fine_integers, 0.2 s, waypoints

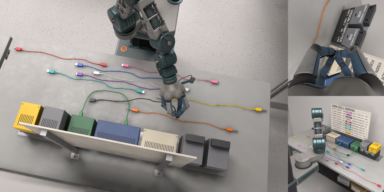R 592 256 142, 61 36 -70, 78 -37 50, 8, tips 0 -19 155, 9 0 150, 0 8 150, -20 0 156. Base. Camera 927 153 1248, -33 -5 -94, -17 98 1
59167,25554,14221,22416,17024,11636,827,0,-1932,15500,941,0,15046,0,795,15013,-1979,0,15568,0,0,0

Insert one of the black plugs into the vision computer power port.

59500,30222,11903,23289,14860,11178,0,0,149,14314,-1159,0,13450,0,-1275,13512,1408,0,13231,0,1,3
